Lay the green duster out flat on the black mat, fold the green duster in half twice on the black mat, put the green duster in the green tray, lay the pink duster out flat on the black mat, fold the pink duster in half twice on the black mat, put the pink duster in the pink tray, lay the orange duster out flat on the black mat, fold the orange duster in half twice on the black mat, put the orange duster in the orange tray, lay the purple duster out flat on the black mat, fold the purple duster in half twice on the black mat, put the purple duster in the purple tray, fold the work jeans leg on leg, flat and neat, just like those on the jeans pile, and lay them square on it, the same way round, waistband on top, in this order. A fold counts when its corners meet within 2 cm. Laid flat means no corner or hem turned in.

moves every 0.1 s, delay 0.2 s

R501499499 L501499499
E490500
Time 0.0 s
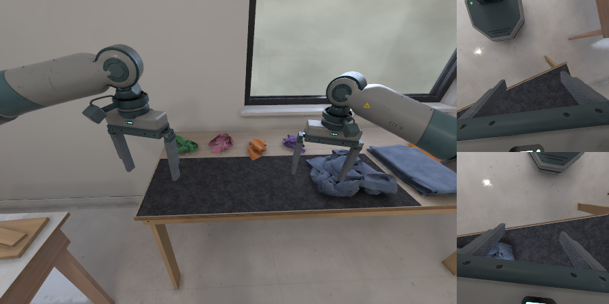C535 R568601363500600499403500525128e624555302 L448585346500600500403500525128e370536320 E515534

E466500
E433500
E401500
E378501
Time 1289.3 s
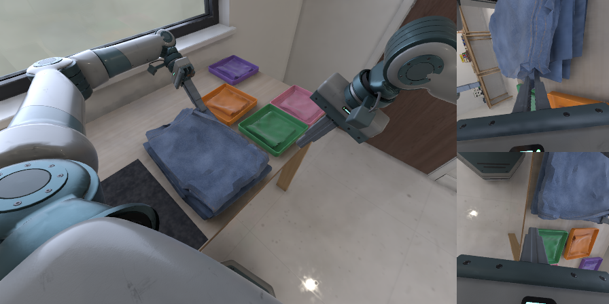C552 R546593330475594522432466565000e636545272 L476613385552559438462581545008e396566355 E532552

L498492498493500494500
hold
hold
hold
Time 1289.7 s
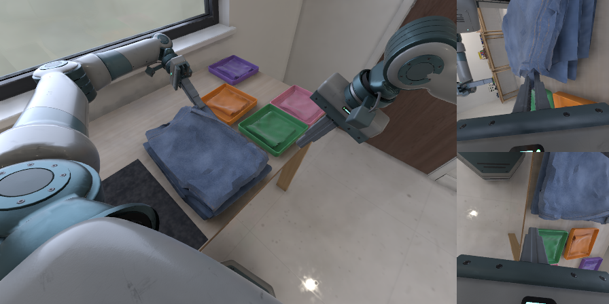C552 R546593330475594522432466565000e636545272 L475610385557549434468587537008e397568355 E532552

L500497499
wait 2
L500499500
L500501502
L500504504
L500506506
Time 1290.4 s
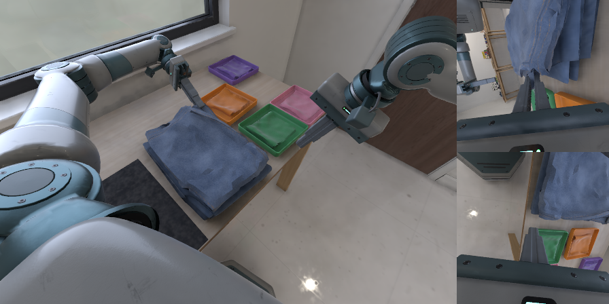C552 R546593330475594522432466565000e636545272 L475610385557547433469588536008e398569355 E532552

L500507506
L500508506
L500509505
L500510505499499499500
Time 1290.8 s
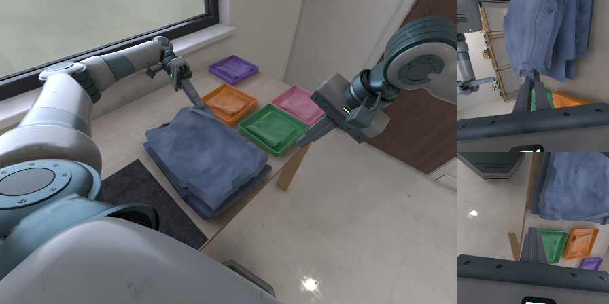C552 R546593330475594522432466565000e636545272 L475612387557547433469588536008e400570356 E532552

L499511504
L499511503
L500510502e509504505
L501510501
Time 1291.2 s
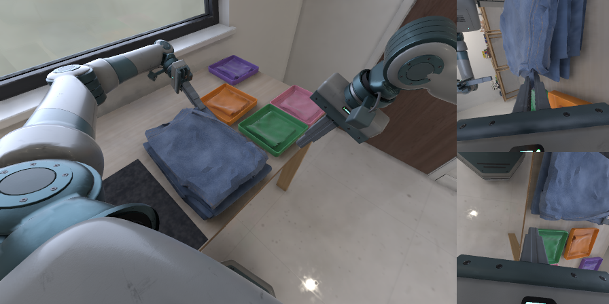C552 R546593330475594522432466565000e635545272 L475616389558546433470589535008e402572357 E532552

L502510501500500499500
L502511500
L504510497
L505507495500500500500
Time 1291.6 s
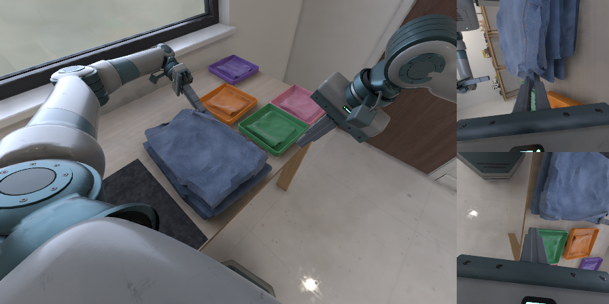C552 R546592330475594522432466565000e635544272 L475619390558546433470589535008e403573357 E532552

L507504492
L508501491
L507497492
L505494495
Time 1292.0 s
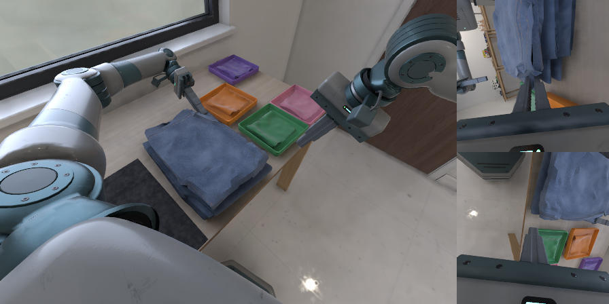C552 R546592330475594522432466565000e636544272 L476622388558546433470589535008e403574357 E532552

L503492497
L502492499
L501494499
hold
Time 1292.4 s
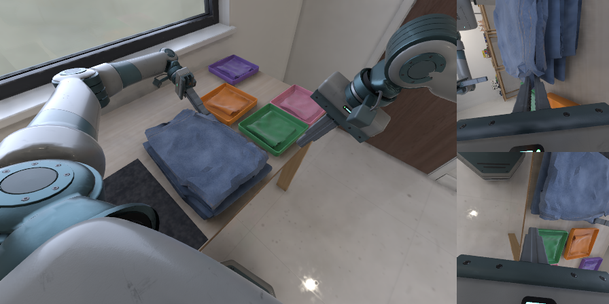C552 R546592330475594522432466565000e636544272 L478621387558546433470589535008e403573357 E532552

hold
hold
L501498498500500500520
hold
hold
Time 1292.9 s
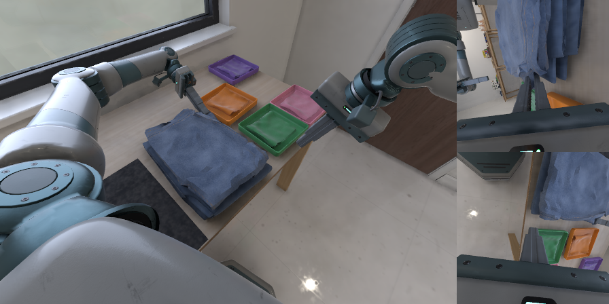C552 R546592330475594522432466565000e636544272 L478620387558546433470589535008e403573357 E532552

hold
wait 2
L497499502
L493499506
L490499512
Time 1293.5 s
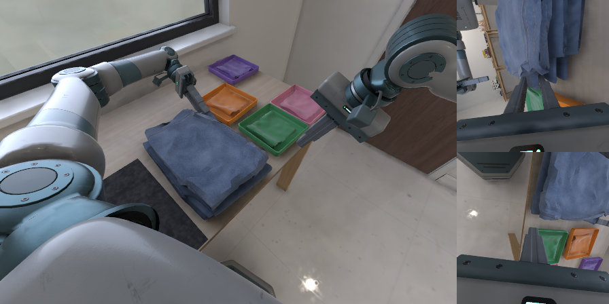C552 R546592330475594522432466565000e636544272 L478620387558546433470589535028e403573357 E532552

L487499515
L485498517501500501500
L483497517502500502500
L482496516503500503500
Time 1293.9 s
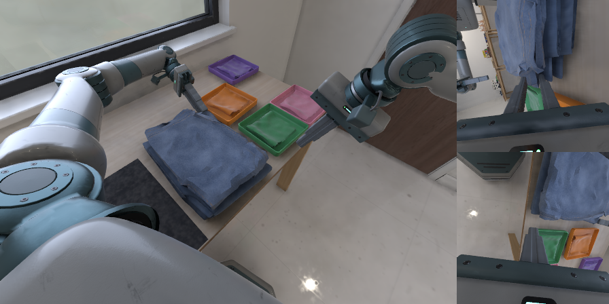C552 R546592330475594522432466565000e636544272 L475620391558546433470589535028e406573358 E532552

L480495516504500504500
L480495516504500504500
L479495515504500504500e513490508
L479497510504500503500
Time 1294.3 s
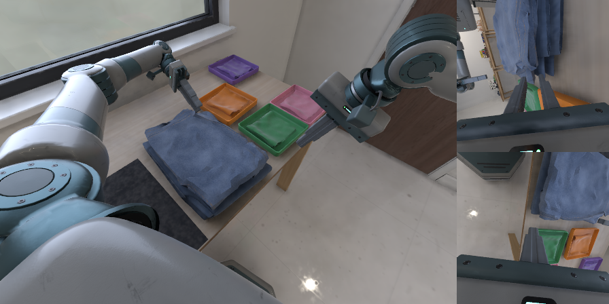C552 R546592330475594522432466565000e635544272 L469619397557549434468587537028e409571360 E532552

L477497503
L476498497
L476498493502500501500
L476498490
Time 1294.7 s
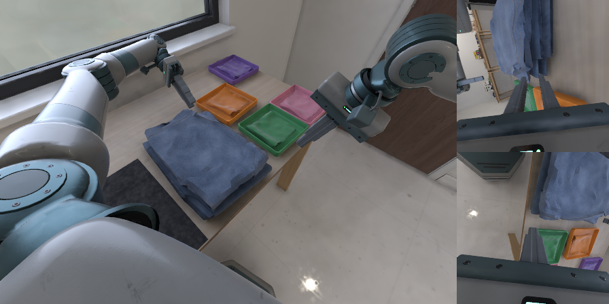C552 R546592330475594522432466565000e635544272 L462618400556553436465585540028e408569360 E532552

L476499488502501502500
L480499489
L485499492
L491499495
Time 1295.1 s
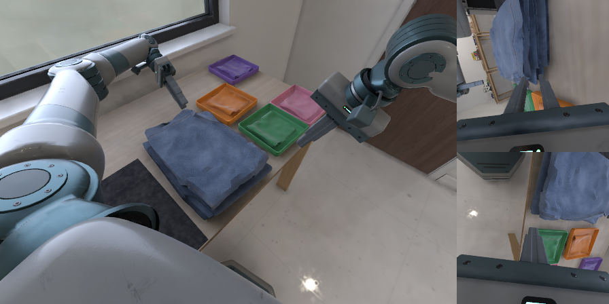C552 R546592330475594522432466565000e636544272 L454618398555555437464583542028e401568357 E532552

hold
hold
hold
L500498498500500500534
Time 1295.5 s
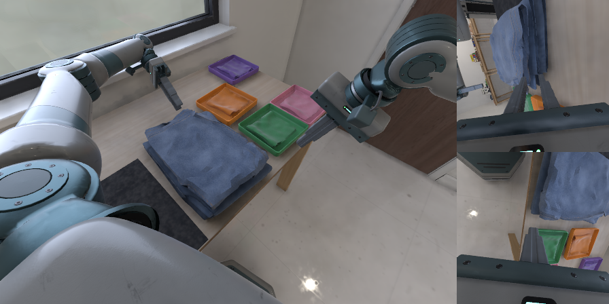C552 R546593330475594522432466565000e636544272 L451618397554556437464583542028e399568356 E532552

hold
hold
hold
hold
